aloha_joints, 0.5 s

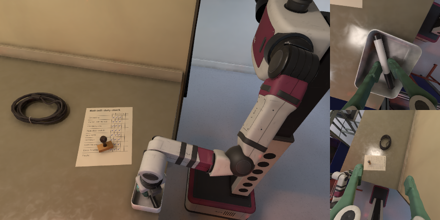R joints 130 8 16 -157 110 -153, 513 60 638, 50 10 -86, 4 -99 -9, 100. L joints 12 37 87 42 -95 -52, 406 429 31, 6 -9 -99, -81 -58 1, 15. Torso joints 874. Camera 346 746 812, 6 -66 -75, -99 -16 6
[0.203, 0.638, 1.511, 0.727, -1.656, -0.916, 0.15, 2.276, 0.145, 0.287, -2.742, 1.913, -2.666, 1.00, 0.874]

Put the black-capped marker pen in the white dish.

[0.206, 0.624, 1.480, 0.712, -1.634, -0.934, 0.27, 2.275, 0.145, 0.290, -2.742, 1.915, -2.665, 1.00, 0.874]
